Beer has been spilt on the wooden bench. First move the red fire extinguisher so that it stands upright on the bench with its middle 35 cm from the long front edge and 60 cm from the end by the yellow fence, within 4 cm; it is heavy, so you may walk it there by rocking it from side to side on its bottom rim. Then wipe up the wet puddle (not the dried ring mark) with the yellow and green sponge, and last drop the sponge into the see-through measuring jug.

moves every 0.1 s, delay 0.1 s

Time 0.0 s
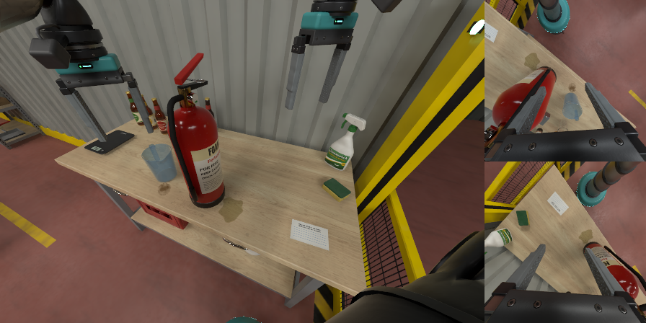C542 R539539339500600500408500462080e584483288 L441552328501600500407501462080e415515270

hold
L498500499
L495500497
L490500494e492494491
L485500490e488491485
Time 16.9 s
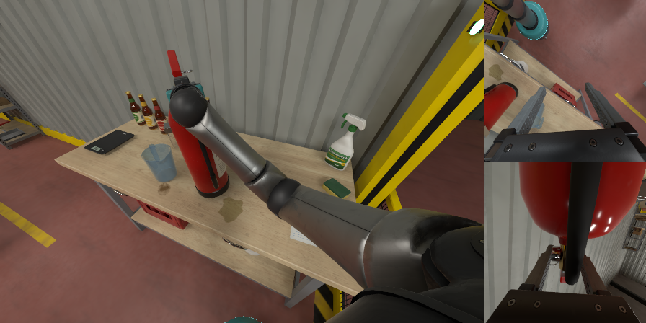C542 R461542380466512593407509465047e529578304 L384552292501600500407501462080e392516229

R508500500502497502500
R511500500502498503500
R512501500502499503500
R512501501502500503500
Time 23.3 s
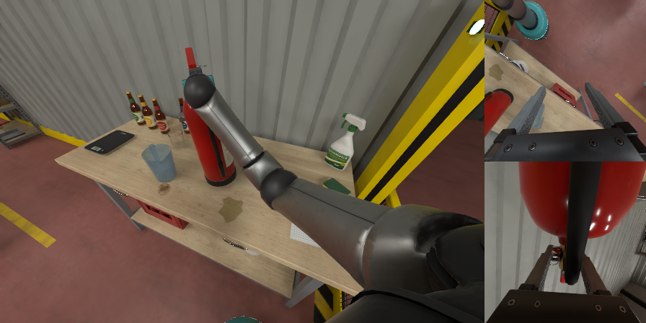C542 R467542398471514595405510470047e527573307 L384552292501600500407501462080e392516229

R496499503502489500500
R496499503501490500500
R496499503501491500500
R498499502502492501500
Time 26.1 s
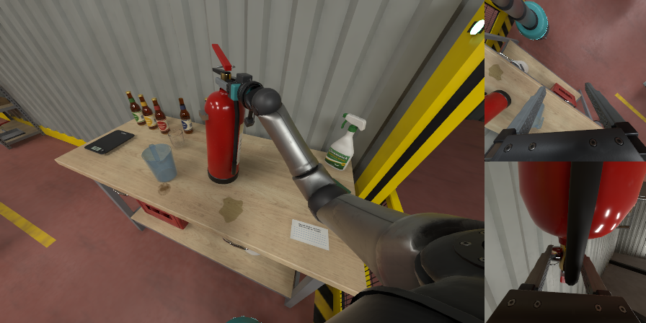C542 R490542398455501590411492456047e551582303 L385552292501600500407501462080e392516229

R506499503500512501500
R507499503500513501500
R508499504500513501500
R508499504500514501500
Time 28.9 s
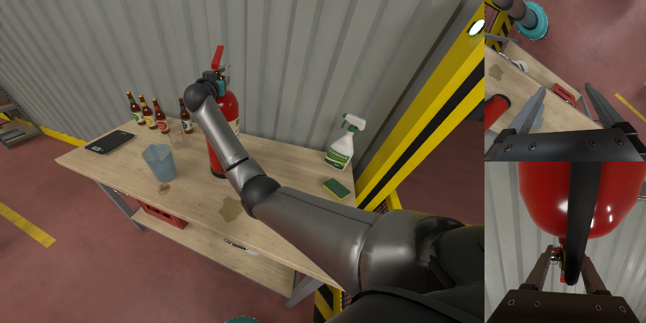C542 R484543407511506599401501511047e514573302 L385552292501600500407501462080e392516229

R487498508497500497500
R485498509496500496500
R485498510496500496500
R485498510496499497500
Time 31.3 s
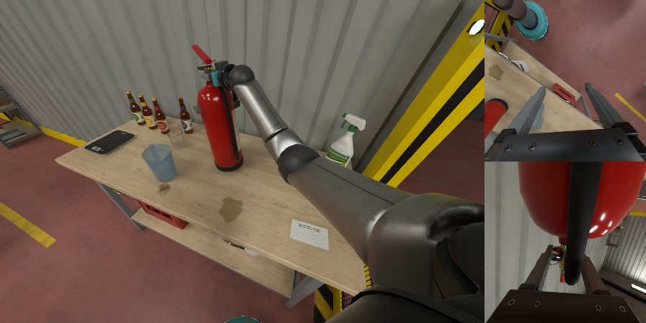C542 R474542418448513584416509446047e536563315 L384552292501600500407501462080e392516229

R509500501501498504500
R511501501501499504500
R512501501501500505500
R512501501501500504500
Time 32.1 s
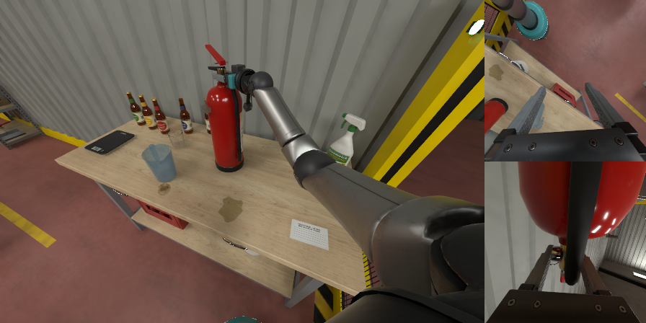C542 R484543419445508583417501445047e544567314 L384552292501600500407501462080e391516229

hold
hold
R500501501
R502501498501501501533
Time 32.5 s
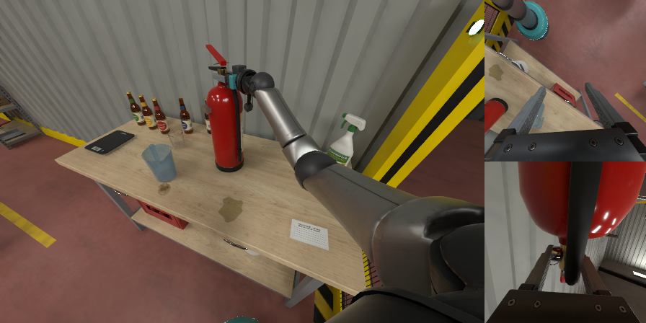C542 R484543418445508583417501445047e544567314 L385552293501600500407501462080e392516229

R502501498
hold
hold
hold
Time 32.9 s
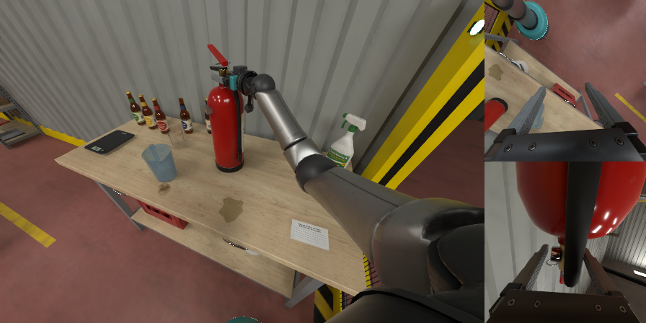C542 R485543417446506584416501445077e545569313 L385552292501600500407501462080e392516229

hold
hold
R502500497
R504500494
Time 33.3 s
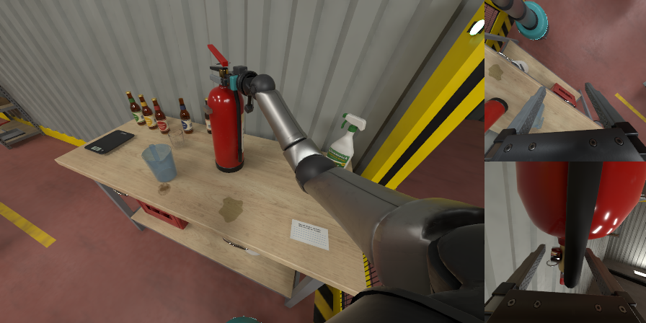C542 R486543417446506584416500445080e546569313 L385552292501600500407501462080e392516229

R508499489
R510498485
R512498482
R513499481
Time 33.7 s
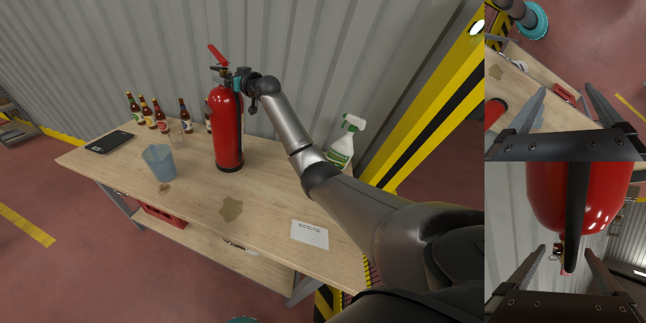C542 R489542412446507584416500446080e549572311 L385552292501600500407501462080e392516229

R512499482
R510499484
R508499488
R505500492
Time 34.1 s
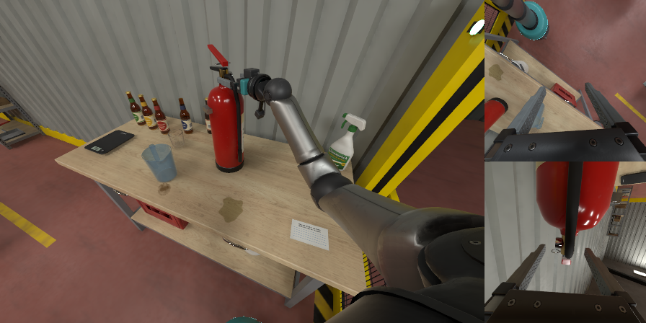C542 R494542404446507584416501446080e555577306 L385552292501600500407501462080e392516229

R502500496
hold
hold
R501500499499499499500
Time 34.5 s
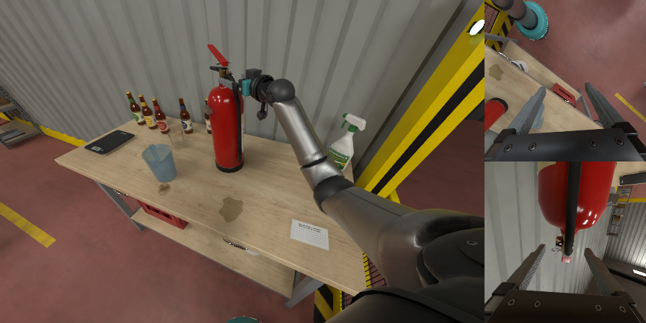C542 R495542403446507584416500446080e556578306 L385552292501600500407501462080e392516229

R503500498
R506499495498500499500
R509500492497500498500
R512500489497500498500
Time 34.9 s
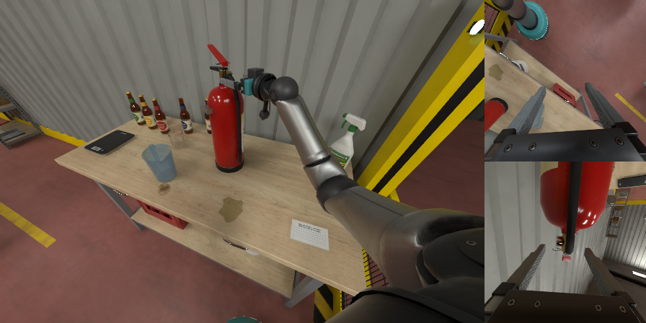C542 R497542401445510583416501445080e559577306 L385552292501600500407501462080e392516229

R514501487496500498500
R516502485495500497500
R517502483494500496500
R520504482493500495500
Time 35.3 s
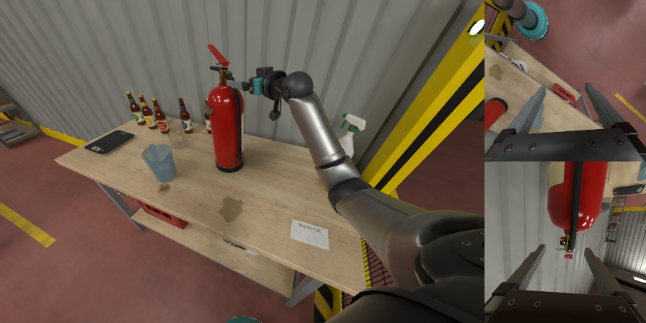C542 R504542394446518582416501445080e566577304 L385552292501600500407501462080e392516229

R522506481492500495500
R523508481491500494500
R524510480490501493500
R526513481488501493500
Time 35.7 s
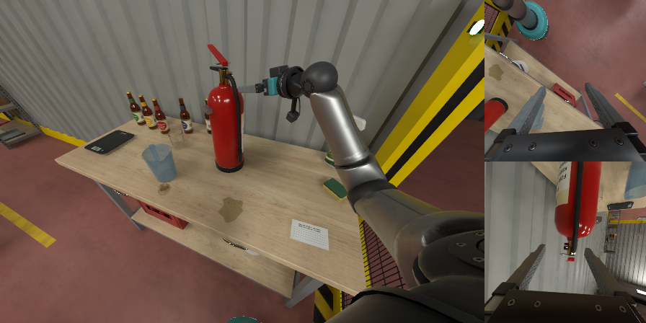C542 R513545387448531580416501445080e573575302 L385552292501600500407501462080e392516229

R527515481487501492500
R528517482486501492500
R529519482486501491500
R529521483485501491500
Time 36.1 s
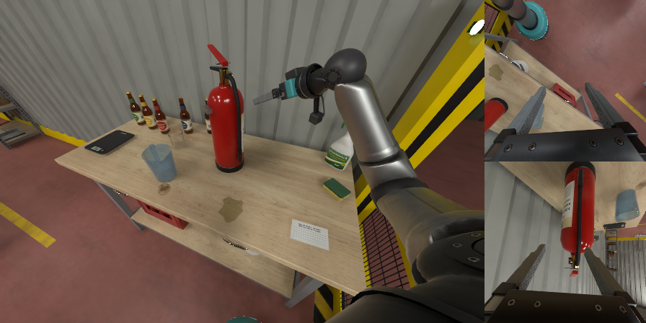C542 R525552379455552573415500447080e582570300 L385552292501600500407501462080e392516229

R530521484485501491500
R532522485484501490500
R534522486484501490500
R535521487485501491500
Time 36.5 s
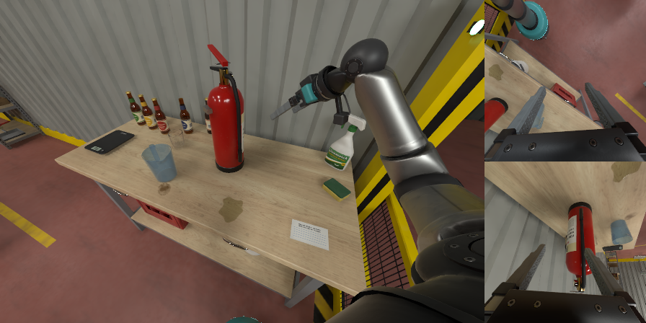C542 R540562371466575557414501448080e591563297 L385552292501600500407501462080e392516229

R537520488486502492500
R538518489486501492500
R538518490487501492500e517480492
R538516492488501493500e518477491
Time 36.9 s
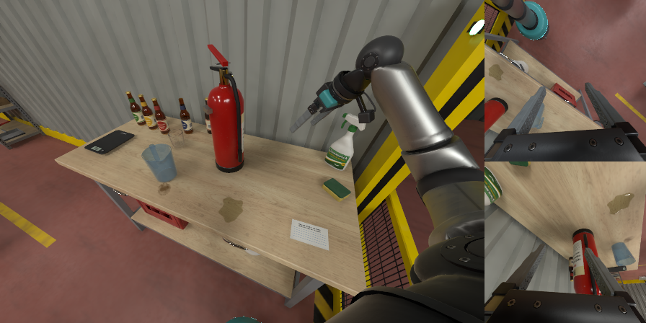C542 R556571367477588541414500450080e598557294 L385552292501600500407501462080e392516229

R538514493488501493500e516475492
R538513494489500494500
R538511495490500494500
R536511495491501494500
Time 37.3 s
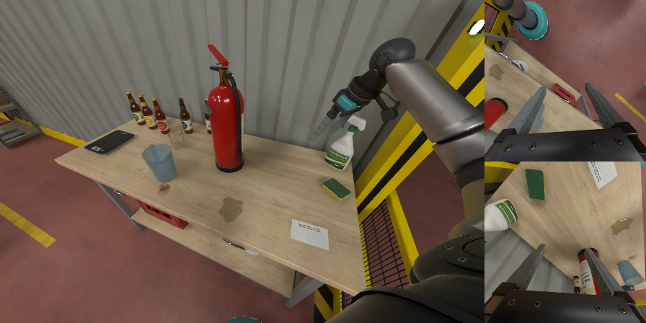C542 R571576364484595527413500450080e602550292 L385552292501600500407501462080e392516229

R535510496491501495500e504487499
R534509496492500495500e503488500
R533508497492500495500e499493503
R529508497493501496500e497498505
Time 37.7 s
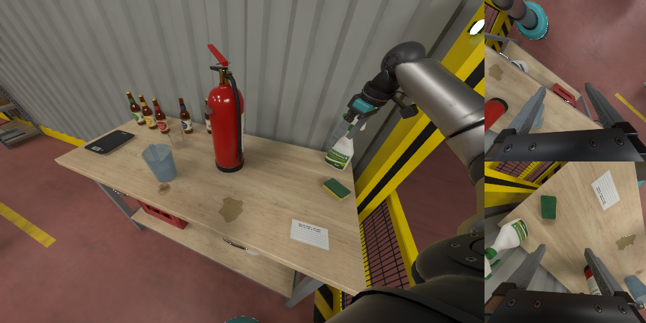C542 R586580363492599515413500450080e604545291 L385552292501600500407501462080e392516229

R526506498494501496500
R523505498494500496500
R521504498495500497500
R517504499496500497500
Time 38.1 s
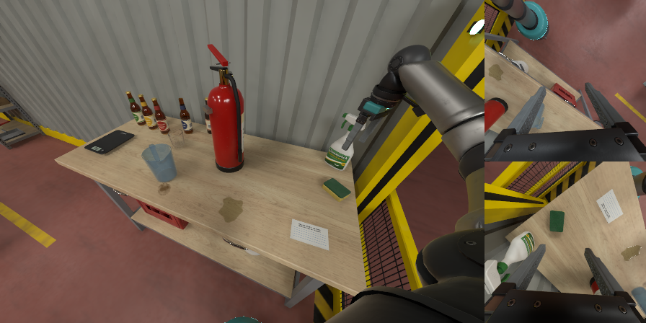C542 R597583362497600505413500451080e602545294 L385552292501600500407501462080e392516229

R513504499497500497500
R509502499498500498500
R506501499498500499500
hold
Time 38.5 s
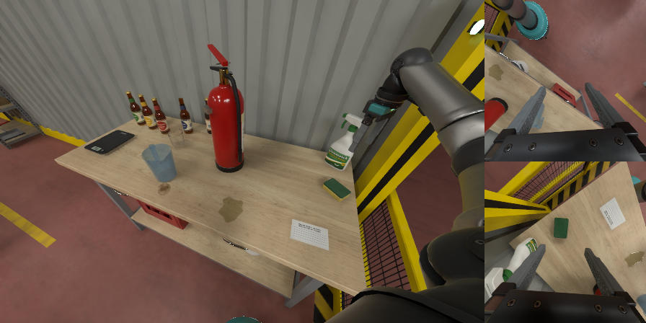C542 R603584361500600500413500451080e600544296 L385552292501600500407501462080e392516229

hold
hold
R500502500 L500502500
R500506500e500506500 L500506500e500506500
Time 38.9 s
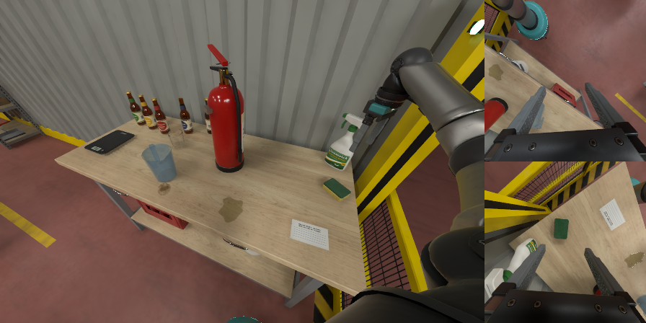C542 R603584361500600500413500451080e600545296 L385552293501600500407501462080e392516229

R500512500e500513500 L500512500e500513500
R500519500e500518500 L500518500e500518500
R500524500e501520499 L500523500e500521499
R500526500e501522499 L500527500e499523498
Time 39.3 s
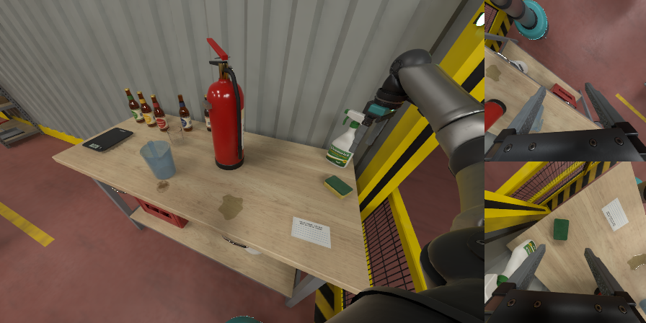C542 R603585361500600500413500451080e600544296 L385553293501600500407501462080e392515229

R500523500e500522499 L500524500e500522499
R500520500e500521500 L499520500e500521500
R500520500e500520500 L500519500e500520500
R500519500e500519500 L500519500e500519500
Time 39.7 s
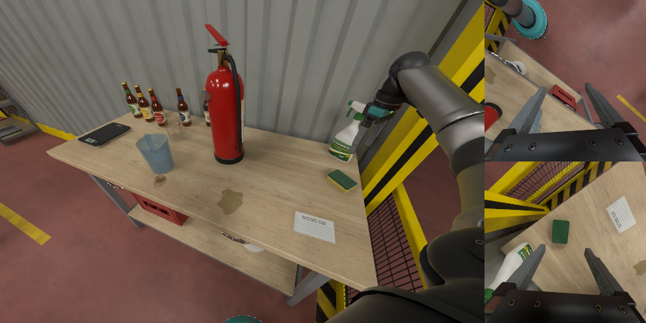C542 R603586361500600500413500451080e600545296 L384554292501600500407501462080e392517229

R500519500e500519500 L500519500e500519500
R500520500e500520500 L500520500e500520500
R500520500e500520500 L500520500e500520500
R500519500e500520500 L500519500e500520500
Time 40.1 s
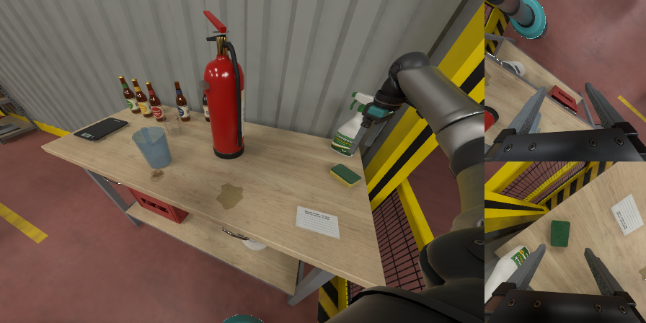C542 R603586361500600500413500451080e600545296 L384554292501600500407501462080e392517229

R500519500e500520500 L500519500e500520500
R500520500e500520500 L500520500e500520500
R500520500e500520500 L500520500e500520500
R500518500e500519500 L500518500e500519501
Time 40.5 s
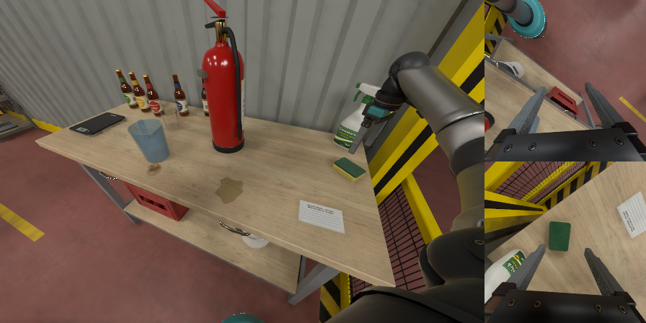C542 R603586361500600500413500451080e600545296 L384554292501600500407501462080e392517229

R500513500e499518501 L500513500e501517502
R500507500e499511501 L500507500e501510502
hold
hold
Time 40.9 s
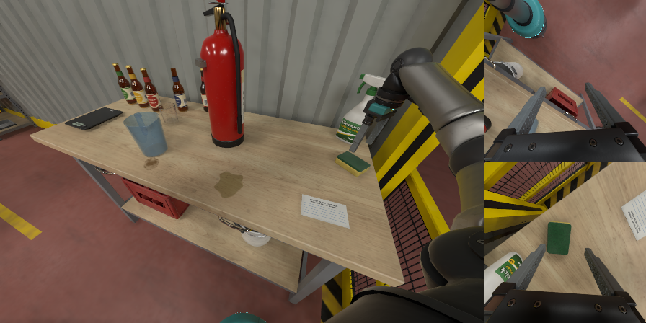C542 R603584361500600500413500451080e600544296 L384552292501600500407501462080e392516229

hold
hold
hold
R501502500
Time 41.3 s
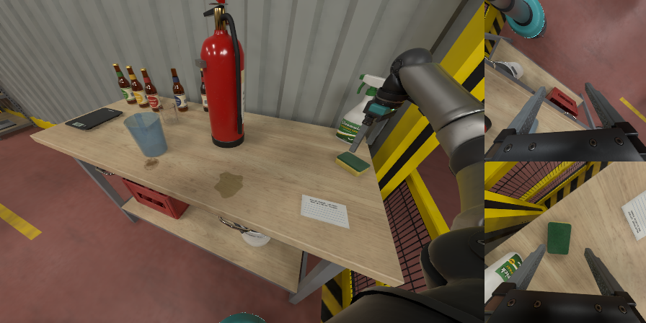C542 R603584361500600500413500451080e600545296 L384552292501600500407501462080e392516229

R501503501
R502506502
R502509503
R503512503
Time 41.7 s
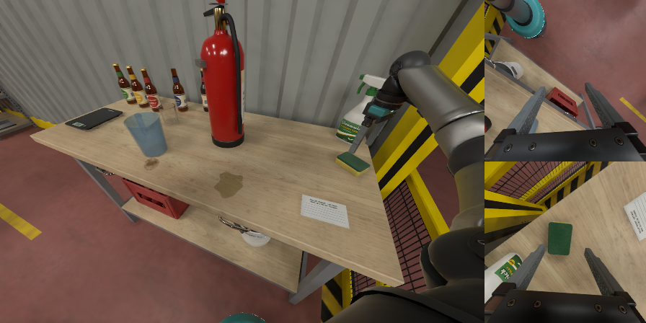C542 R604587362500600500413500451080e600545297 L384552292501600500407501462080e392516229

R504513503
R505514503
R504515504
R503517504
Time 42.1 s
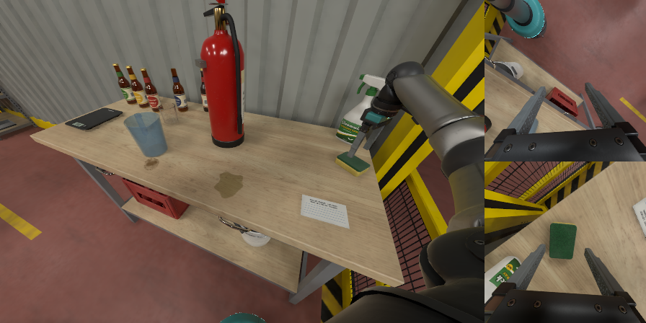C542 R605592363500600500413500451080e599546297 L384552292501600500407501462080e392517229

R502518503
R502517502
R501516501
R500515501
